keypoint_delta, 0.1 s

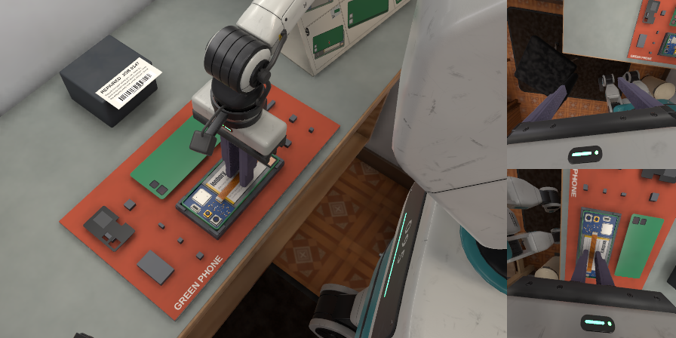R -10 668 390, 0 100 0, -79 0 61, 17. L -135 474 -6, 0 100 0, 37 0 93, 128. Camera 709, 2 86 51, 100 -2 0

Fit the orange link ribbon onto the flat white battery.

R500498500487500510514500490 L500500500
